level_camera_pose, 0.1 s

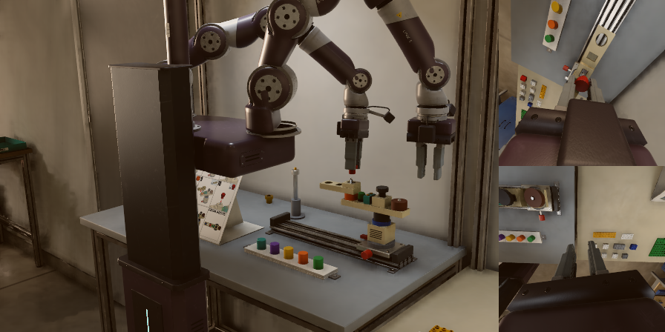R 394 341 1244, 0 100 0, 85 0 -53, 25. L 264 378 1485, -8 99 -14, 48 16 87, 27. Base. Camera 623, -1 24 97, 100 3 0
R599585561500600500585500447025 L566594621492599486548516587027 B500500500

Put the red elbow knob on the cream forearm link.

L565595621492599486548516587017
